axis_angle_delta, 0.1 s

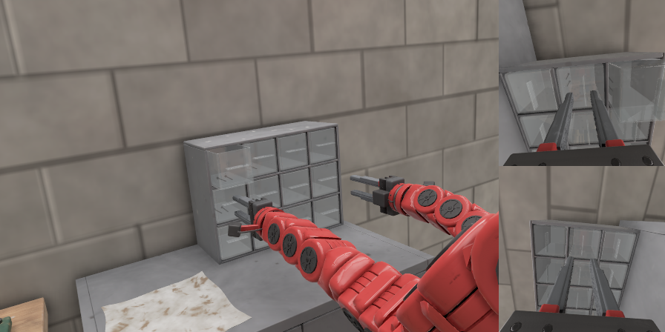R 764 -194 156, 100 0 0, 0 0 -100, 27. L 855 92 149, 100 -1 -1, 1 0 100, 29. Camera 29 454 443, 88 -43 -21, -46 -88 -10

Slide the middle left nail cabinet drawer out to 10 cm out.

right position: 0.0 0.1 0.0; rotation: 0.87 -0.44 0.23 0.1
left position: 1.5 0.2 0.5; rotation: -0.47 -0.15 0.87 0.5
